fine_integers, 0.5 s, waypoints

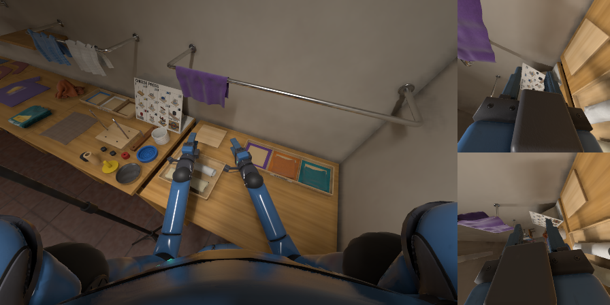R 590 -41 236, 94 33 -7, -7 -2 -100, 49. L 635 160 237, 99 -10 -7, -7 2 -100, 48. Base. Camera 104 -2 832, 59 -2 -80, -3 -100 0
59035,-4106,23616,-14070,10031,-9326,4890,63496,15997,23677,-12014,13460,-12429,4831,0,0,0

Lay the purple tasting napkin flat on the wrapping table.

63218,337,27804,-10911,7387,-10284,5490,69536,19154,27907,-9477,9987,-13723,5432,-1,0,0
